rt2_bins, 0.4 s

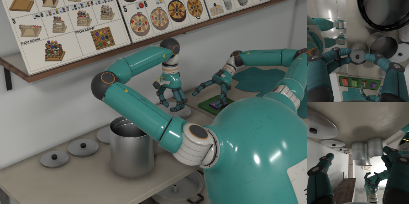R 470 -279 120, 0 82 -57, -100 0 0, 119, tips 0 -69 146, 12 67 147, -12 67 147. L 366 46 232, -8 0 -100, 100 0 -8, 27, tips 0 22 130, 12 -22 132, -12 -22 131. Base. Camera -751 1185 1110, 64 -60 -47, -68 -73 1

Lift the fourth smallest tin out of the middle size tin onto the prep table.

0 128 128 128 128 128 128 16 128 128 128 128 128 128 128 128 128 128 128 128 128 128 128 7 128 163 137 128 93 137 128 94 137 128 128 128
